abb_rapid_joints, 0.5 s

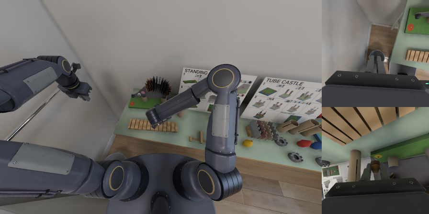R joints -12 55 36 118 80 -84 139, 450 -46 87, 64 -35 -68, 48 88 0, 24. L joints -1 4 -16 98 -25 63 -14, 416 400 239, 16 12 -98, -8 -99 -14, 7. Torso joints 478. Base. Head 0 54. Camera 45 1 682, 58 0 -82, 0 -100 0
T_ROB_R: MoveAbsJ [-12.3,54.6,36.5,117.6,79.6,-84.2,139.3], vmax, fine, tool0;
T_ROB_R: g_MoveTo 24.0;
T_ROB_L: MoveAbsJ [-1.1,4.0,-16.4,97.8,-24.9,63.4,-13.8], vmax, fine, tool0;
T_ROB_L: g_MoveTo 7.4;
Set_torso [478.5];
Set_base [0.0,0.0,0.0];
Set_head [-0.1,54.5];

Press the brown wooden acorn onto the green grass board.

T_ROB_R: MoveAbsJ [-11.5,60.7,31.0,108.3,75.4,-82.9,139.4], vmax, fine, tool0;
T_ROB_R: g_MoveTo 0.0;
T_ROB_L: MoveAbsJ [-1.0,4.0,-16.4,97.8,-24.8,63.5,-13.9], vmax, fine, tool0;
T_ROB_L: g_MoveTo 8.7;
Set_base [0.0,0.1,0.0];
Set_head [-0.2,54.4];
